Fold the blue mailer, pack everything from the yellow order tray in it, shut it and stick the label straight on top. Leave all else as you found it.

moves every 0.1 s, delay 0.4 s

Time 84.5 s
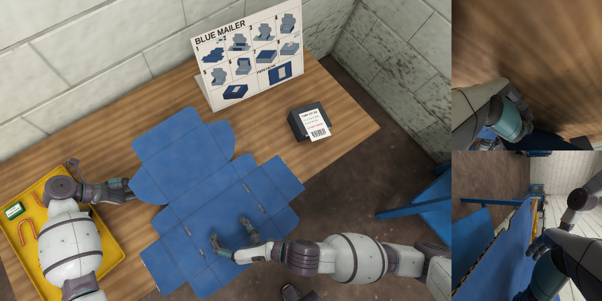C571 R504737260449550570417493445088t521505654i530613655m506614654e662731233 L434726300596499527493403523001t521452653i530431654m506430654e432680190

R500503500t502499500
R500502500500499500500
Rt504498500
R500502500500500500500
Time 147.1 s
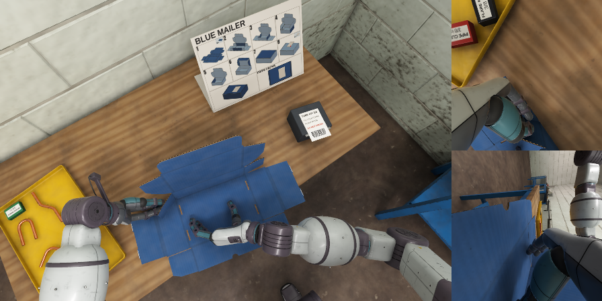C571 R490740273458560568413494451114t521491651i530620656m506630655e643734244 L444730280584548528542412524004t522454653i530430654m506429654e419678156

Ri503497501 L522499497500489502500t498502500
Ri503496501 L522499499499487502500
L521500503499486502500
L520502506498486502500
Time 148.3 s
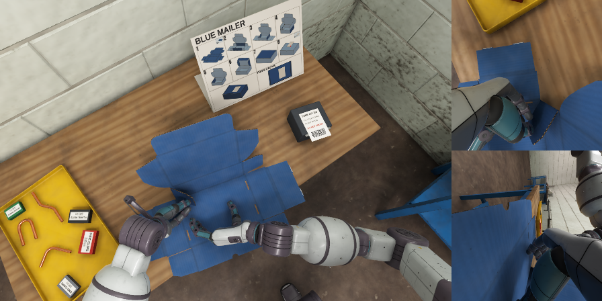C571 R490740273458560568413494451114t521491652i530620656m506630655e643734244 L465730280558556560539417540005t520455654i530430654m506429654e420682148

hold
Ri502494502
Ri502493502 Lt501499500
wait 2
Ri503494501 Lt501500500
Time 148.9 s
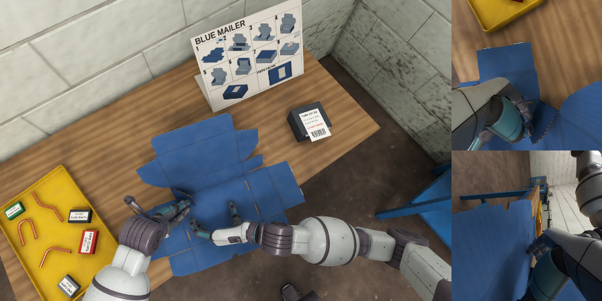C571 R490740273458560568413494451114t521491651i529620656m506630655e643734244 L465730280558556559539417540005t521455653i530430654m506429654e420682148

Ri503495501
Ri503496501
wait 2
Ri503497500
hold
Ri503498500
Ri502495502
Ri502494502
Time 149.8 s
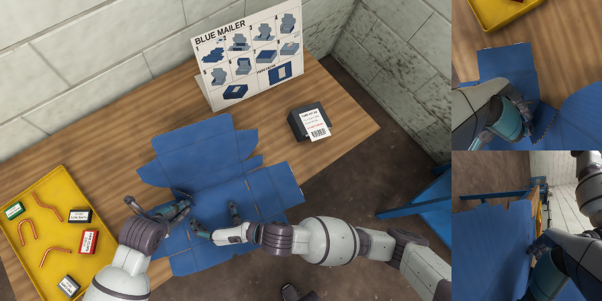C571 R490740273458560568413494451114t521491652i530620656m506630655e643734244 L465730280558556559539417540004t521454653i530430654m506429654e420682148

hold
Ri503498500
Ri503499500
Ri503500500
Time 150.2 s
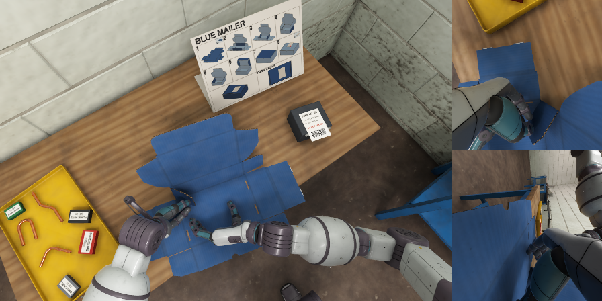C571 R490740273458560568413494451114t521491652i530620656m506630655e643734244 L465730280558556559539417540004t521454653i530430654m506429654e420682148

Ri502498500 Lt501500499
L496500496500501499500
L490498488501502499500e495491484
Ri502496502 L486496482502502498500t500501500
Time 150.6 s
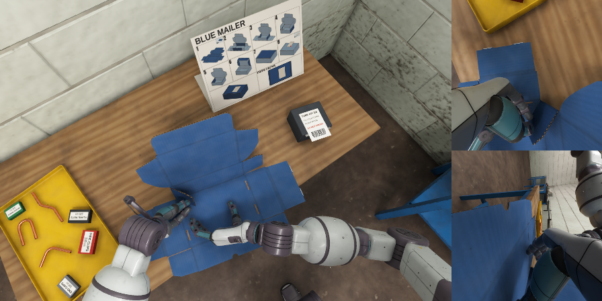C571 R490740273458560568413494451114t521491652i530620656m506630655e643734244 L465730280558556559539417540004t521454653i530430654m506429654e420682148

L486495480502502498500t500503501i500498500m500499500
L485495477502501498500t499503501
R500506501i503500499 L482493473503499498500m500498500
Ri503502499 L479492469504497498500t499502500i500498500m500497500
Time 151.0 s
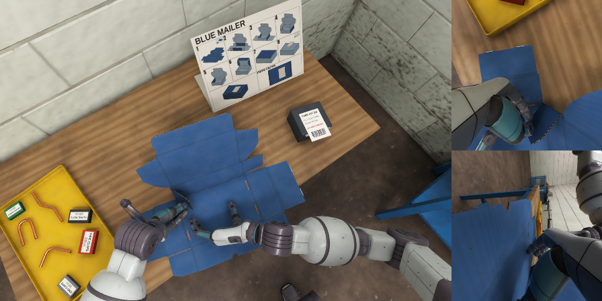C571 R490740273458560568413494451114t521491652i530621655m506630655e643734244 L462729276559555559539416538004t522454652i530430654m506429654e419680145

Ri503505498 L479492468505497498500t500501500i500499500m500499500
R501502503499503499500i503508498 L490493467505497498500t500503500i500497500m500496500
R502496505498508499500i503510497e489511483 L508496465505498498500t500501500i500499500m500499500e500477455
R504491507497512498500i503510497 L521499463506498497500t500504500i500496500m500496500
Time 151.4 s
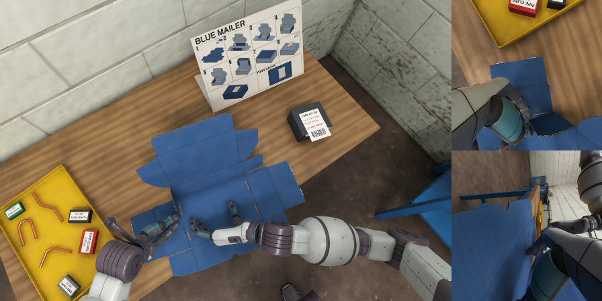C571 R490740273458560568413494451113t521491652i529619657m506630655e643734244 L455726265560551561537414535008t522456653i530428654m506428654e417675131

R505488507496513498500i500508497 L524500463506498497500m500498500
R503488508494510497500t498497501i498506498 L525500463506498497500t500504500i500496500m500497500
R501494509490505495500t496495500 L526502464506498497500t500506500i500494500m500494500
R500498512486501494500 L528505469507498497500t500506500i500494500m500494500
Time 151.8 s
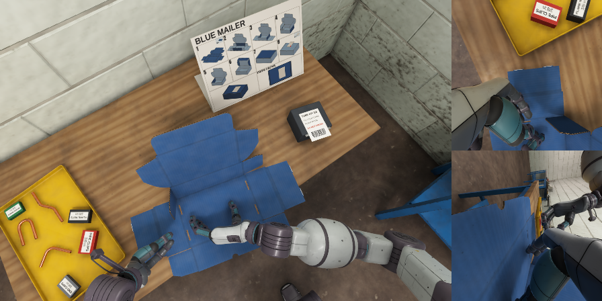C571 R490739275464562570410494458115t525491652i532623656m506630655e641736241 L454724251559544568533410530013t521459653i530425654m506425654e416666112

R501499512484500494500 L531510477507499497500
R501499511484500494500 L534513482506499497500
R500499511485500494500 L534513483506499497500
R500499511485500494500 L534513483507499497500
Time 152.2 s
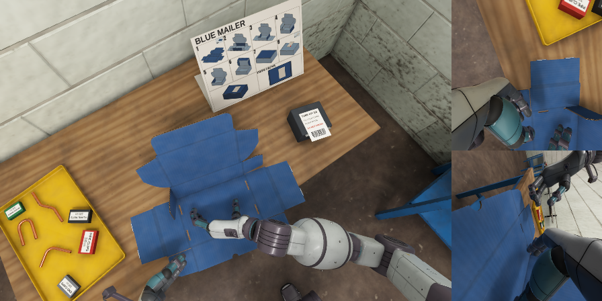C571 R492735279476574563405495469119t522487652i530627654m506630655e632737241 L467724234558534574528406521026t521465653i530419654m506419654e419653091

R501500511484500494500 L534514483507499497500
R500500509486500495500 L530512487506499497500
R500499507490500496500 L522509492504499497500
R500500506492500497500e490497505 L516507494503500498500
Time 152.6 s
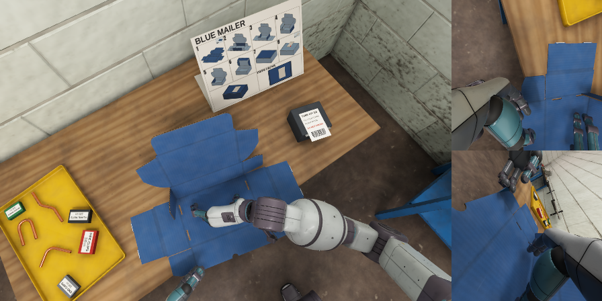C571 R493736283482588545405496469119t522486652i530628654m506630655e626734250 L481729227558524578524404512030t521467653i530417654m506417654e421653086

R500500506493500497500 L514507495503500499500e507512494
R500501506492500496500 L513509496e511520492
R499501508489500496500 L509512500e512524493
R499501509487500495500 L505515504e512526496
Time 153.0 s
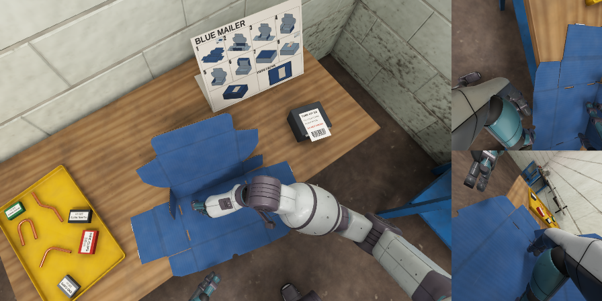C571 R493736285487594531405497470119t522486652i530628654m506630655e622732255 L491732223557516580520402506030t521467653i530417654m506417654e423656084

R499502508488500495500 L504516506e512527497
R500505506491500497500 L504516506
R500507504 L504512507500499500500e512525499
R501508501499500499500 L505508510e513526500
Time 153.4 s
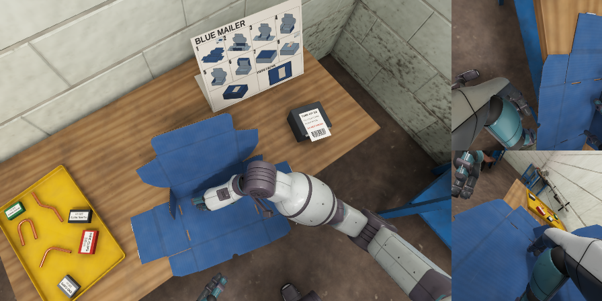C571 R493736288493599514405498470119t522486652i530628654m506630655e616730259 L496737222558514580520402503030t521467653i530417654m506417654e428666081

R501509499 L503504512e513526502
R500507500 L500501515500500500500e514526503
L501501516e515528503
L501500516e516529504
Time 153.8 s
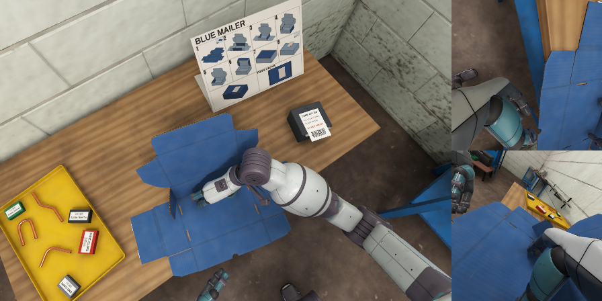C571 R493738289496600506405498470119t522486652i530628654m506630655e614729260 L497742225557514581519402503030t521467653i530417654m506417654e432674081

L501500516e515527505
Rm500501500 L501500513
L500500508
hold
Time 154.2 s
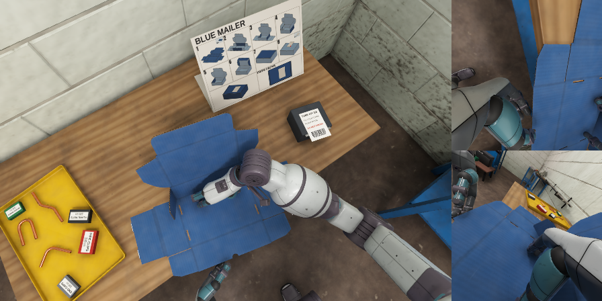C571 R493740289496600506405498470119t522486652i530628654m506630655e614730259 L498743231558514581519402503030t521467653i530417654m506417654e438685082

R500504500
hold
hold
hold
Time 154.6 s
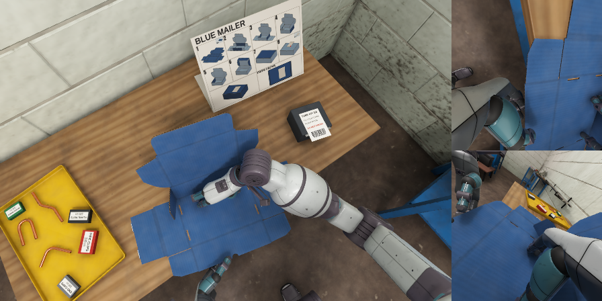C571 R493740289496600506405498470119t522486652i530628654m506630654e614730259 L499743236557514581519402503030t521467653i530417654m506417654e442693085

Rm499501500 L500499500
hold
hold
Rt499501500
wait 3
Rt500501500
Rt500502500
hold
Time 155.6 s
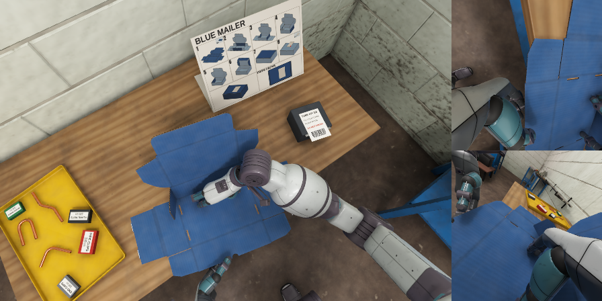C571 R493740289496600506405498470119t521486652i530628654m506630654e614730259 L499743235557514581519402503030t521467653i530417654m506417654e442693084

Rt500503500
hold
Rt501505501m500501501
Rt501504501
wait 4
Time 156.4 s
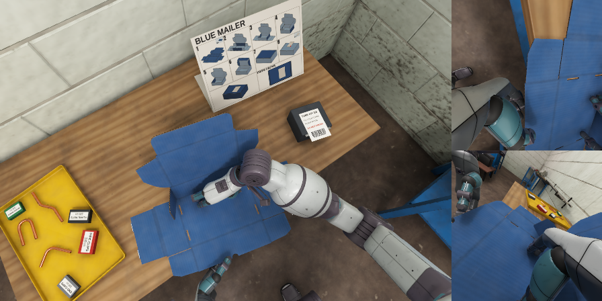C571 R493740289496600506405498470119t522489651i530628654m506631655e614730259 L499743236557514581519402503030t521467653i530417654m506417654e442693084

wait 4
Rm499500500
Rt501503501
hold
hold
R500505500 L500494500
R500506500 L500487501500500501500
L500484501e503502498
L499484501500500502500i500501500e508507497
Rt502503500 L499485503499501503500i500503500
Rt502502500 L499485506498501503500
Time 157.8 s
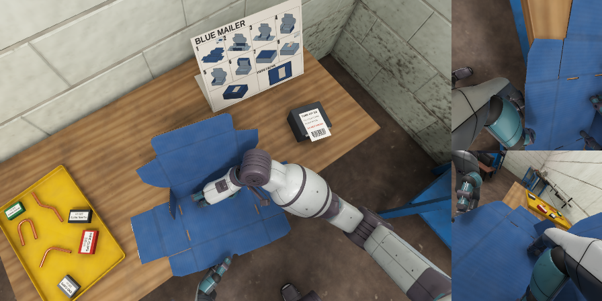C571 R493740289496600506405498469119t522489652i530628654m506631654e614730259 L499741235557514581519402503030t521467653i530416654m506417654e441693084

Ri500502499 L499484508498501504500i500506499
Ri500502499m501500500 L498484509498502505500
Rt503503501i500503499 L498485510498503505500i500507499
R500510500m501500500 L497486512498503505500
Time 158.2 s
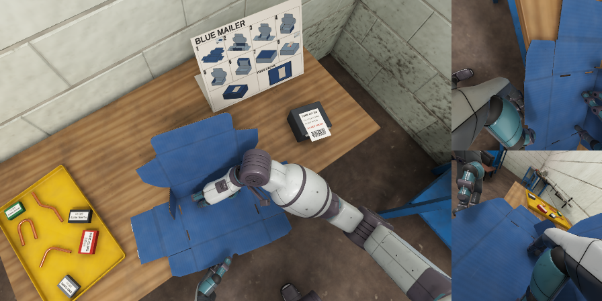C571 R493739289496600507405498470119t521489652i530628654m505631654e614730260 L499735236557517580522403504032t521467653i530413655m506417654e443694084

Rt504503501i500504499 L496487514498503505500i500507499
L496488516498503505500
Rt505503501i501504499 L495490518498504505500
L495491519498505505500i501504499
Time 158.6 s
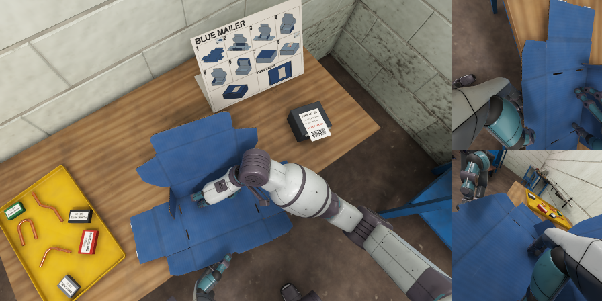C571 R493738289497600507405499470119t520488651i529628654m505630654e614729260 L498728238558524578530405507031t521467653i529415655m506417654e440696092

Rt505503501 L495492520498505506500
Rt505503501m501500501 L496494519498504506500
Rt505503501i500501500 L498496513498503504500i501503499
hold
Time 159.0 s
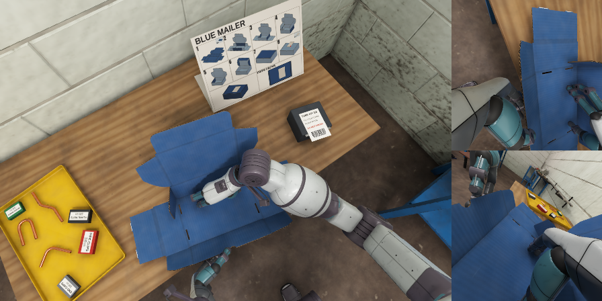C571 R493739289497600507405499470119t520488651i529631653m505631654e614729260 L497724243559531574536407509030t521467653i529418655m506417654e438698099

Rt505503501 Li501503499
Ri500499501 Li501502500
Ri500498501
Rt506503501 L498500503501500500500
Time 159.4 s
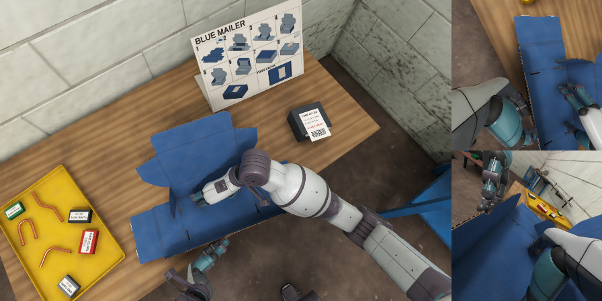C571 R493739289497600507405499470119t521488651i530632653m506630654e614729260 L496722249561538569544411511029t521467653i529418654m506417654e436701110

Li501502500
hold
Rm501499501 L499501502
Li501502499
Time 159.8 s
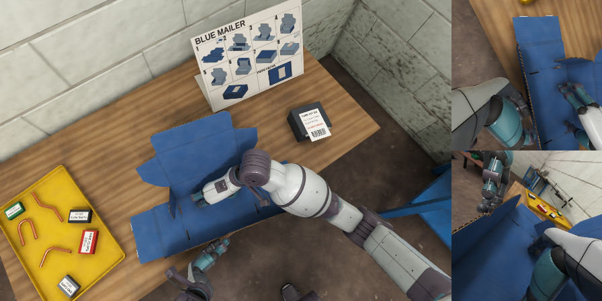C571 R493739289497600507405499470119t521488651i530631653m506630654e614729260 L496722249561538569543411511030t521467653i530418655m506417654e436701110

hold
hold
hold
hold
hold
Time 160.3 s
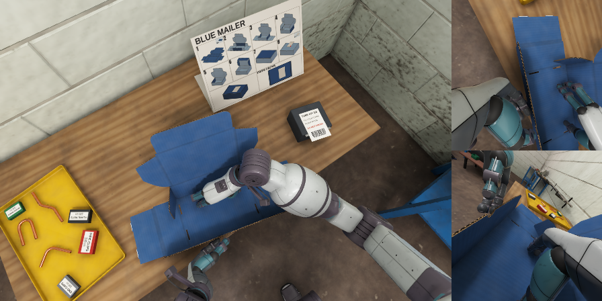C571 R493739289496600507405499469119t522488651i530630653m506630655e614729260 L496722249561538569543410510030t521467653i530417654m506417654e436701110

hold
hold
hold
Li500502500
Rm500499500
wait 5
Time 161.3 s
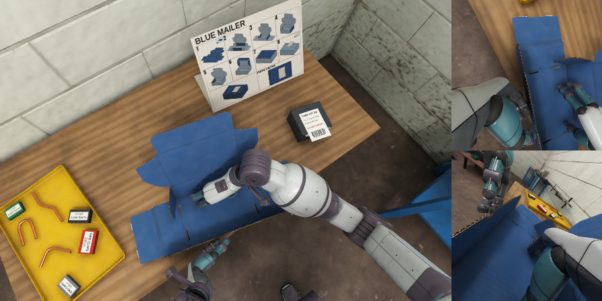C571 R493739289496600507405498469119t522488651i530630653m506630655e614730260 L496722249561538569543410510030t521467653i530417655m506417654e436701110

Rm501499501 L497500507499502503500
L495499512498504506500
L495498516498505507500
L496499516498505507500
L496501515498505508500
L496503514497506509500
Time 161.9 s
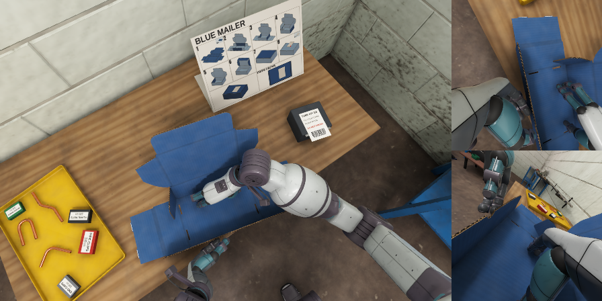C571 R493739289496600507405499469119t522488651i530630653m506630654e614730260 L495722249562539568545411511030t521467653i530417655m506417654e436701112

Rt502502500 L496504514497506509500i501499500
L497505514498506508500
L497507513498506508500i501497500
Rt501502500 L498508511497506509500e497498523
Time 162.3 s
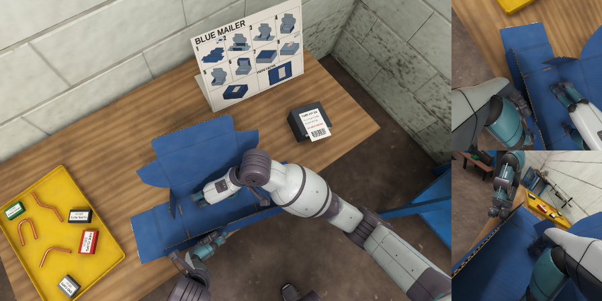C571 R493740289496600507405498470119t524489651i530630653m506631654e614730260 L494722255562548562555417510029t521467653i530419654m506417654e434703122

L497508512496505509500i501496501
L497508512496505508500
Rt501503501m501498501 L497506508497503505500i500495501
Li500495501
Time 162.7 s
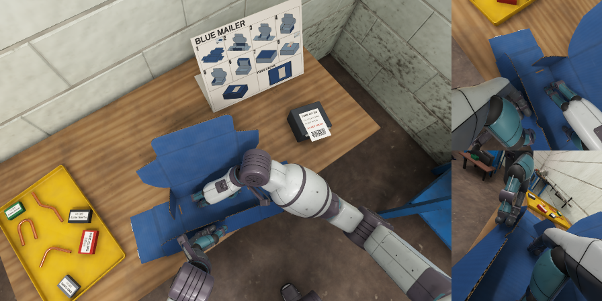C571 R493740289496600507405498470119t524489651i530630653m506631654e614730260 L493724260560559554567426507029t521467653i530420654m506417654e433703134

Li500493502
hold
Rm501498501 Li501492502
Rt501502500m501497501 L499503502i501491502
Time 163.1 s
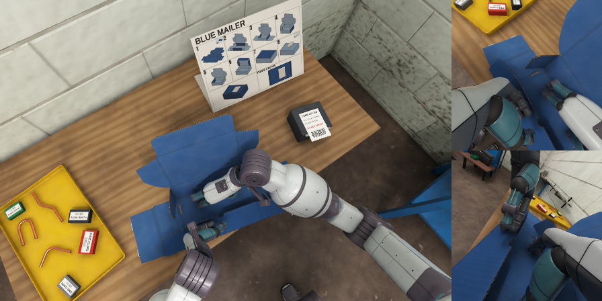C571 R493740289496600507405498470119t523489651i530630653m506631654e614730259 L492727263557567547574433507028t521467653i530421653m506417654e433703140

Li501490502
hold
Li501490502
Li501489502
hold
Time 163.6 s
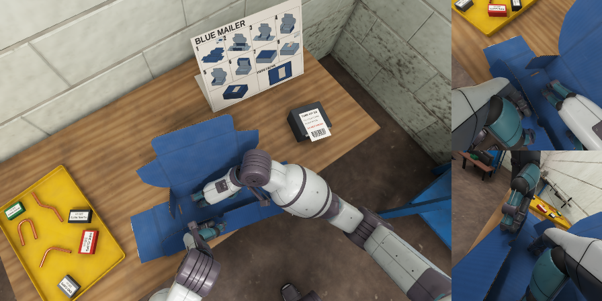C571 R493740289496600507405498470119t523489651i530630653m506631655e614730259 L492726263557567548574433507028t521467653i530420654m506417654e433703140

Rt500503501 Li501488501
hold
Li501488501
Li501488502
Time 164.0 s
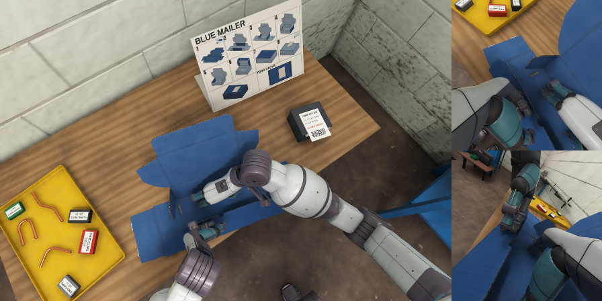C571 R493740289496600507405498470119t523489651i530630653m505631655e614730259 L492726263557567548574433507029t521467653i530419654m506417654e433703141

L498503502500500500500i501487502
Rm502496500
Li501487502
L497504502
hold
Rm501497501 Li500487503
hold
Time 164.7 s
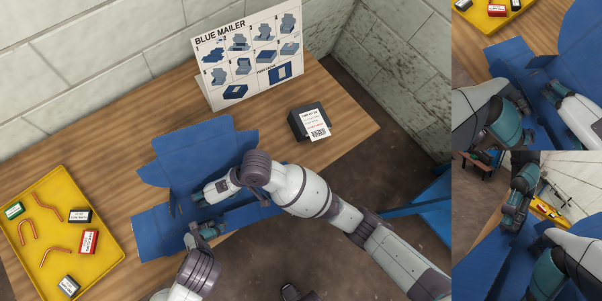C571 R493740289496600507405498470119t522489651i530630653m506630654e614730259 L492726263557567548574433506030t521467653i530418654m506417654e433703141

hold
Li501487502
hold
L498503500500499499500t500498500i501495501m500501500
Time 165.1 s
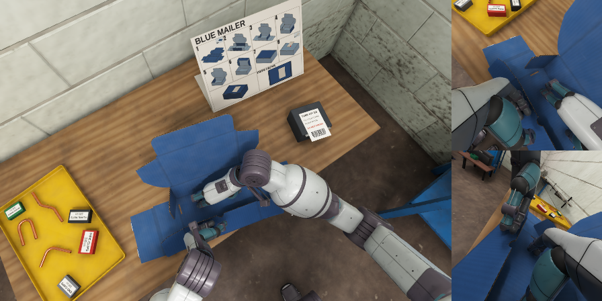C571 R493740289496600507405498470119t522489651i530630653m506630654e614730259 L492726263557567548574433506030t521467653i530417655m506417654e433703140

Rm501497502 L496500494501497495500t500497500i500501500
L493497487502494491500t501493498i500506498m500502499
L492495483502493490500t501487497i500511497m500504499
L492495482502493489500t501486496i500510497m500505498
L490497483501496490500t502482495i500511497m500507498
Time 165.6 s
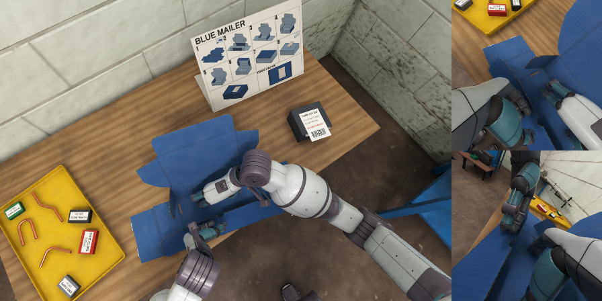C571 R493740289496600506405498470119t523489651i530630653m506630654e614730259 L492726262558566549573432506029t521466653i530417655m506417654e433703140

L488499482499498490500t502485495i500509497m500506498
Rm500498500 L487500481499499490500t501487496i500508498m500506499e493481469
L487501481499499491500t501493498i500506499
L485503481499500493500t501492498i499507498m500503500
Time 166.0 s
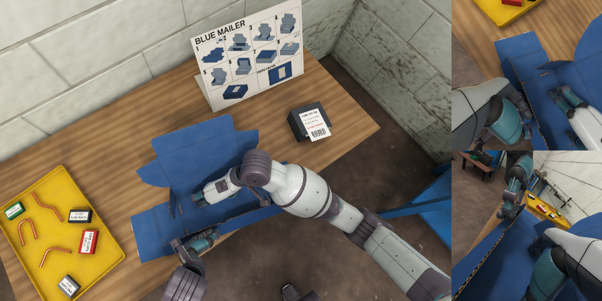C571 R493740289496600506405498470119t523489651i530630653m506630655e614730259 L489723255562555556561421511007t522453650i530430652m506422653e432701128

Rt500503500 L483507481499501495500t501495498i499506498
L481508482499501496500t500498500i500504499m500501501
L480509482499501496500t500501501i500502500m500499501
L481509481500501496500t499510504i501495502m500498502
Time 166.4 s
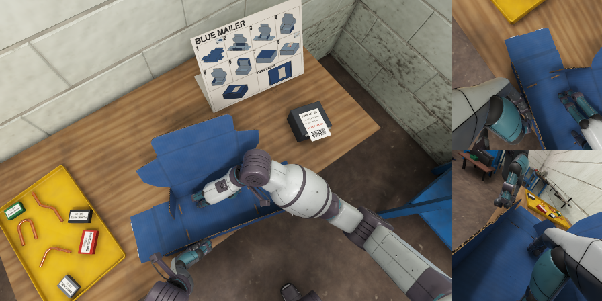C571 R493740289496600506405498470119t523489651i530630653m506630655e614730259 L484723247567548557550414513000t523447649i530432652m506428652e429694114

Rt499503501 L480509482500501497500t499506503i500496502m500497502
L478509484500502498500t500497500i500501500m500500501
L476508486500503498500t500501501i500500501m500501501
Rm500498501 L476507487500504498500t500500501m500500501
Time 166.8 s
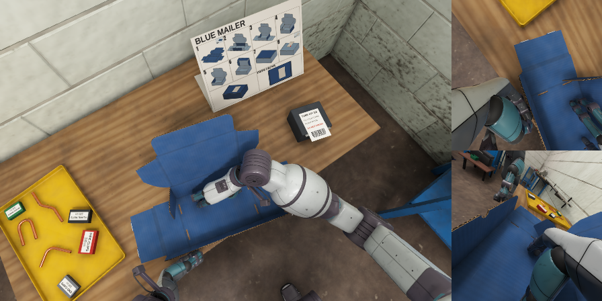C571 R493740289496600506405498470119t523489651i530630653m506630654e614730259 L477726239571544555545412513000t522448650i530432652m506429652e428685102

L478505489501504499500t500497499i500502499m500502499
L486503494t500502501i500499500m500501500
L495502498i500500501m500502500
Rm500499500 Li500499501
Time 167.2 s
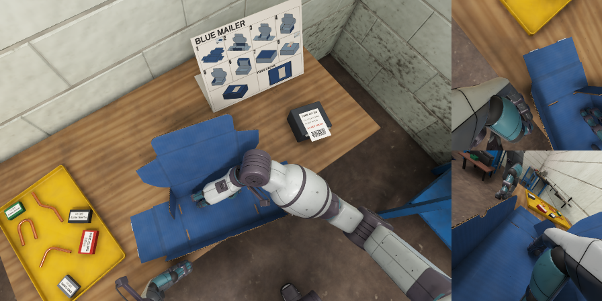C571 R493740289496600506405498470119t522489651i530630653m506630654e614730259 L467729232574541553542410511002t522451652i530430654m506428654e426676093

hold
hold
hold
L500501501
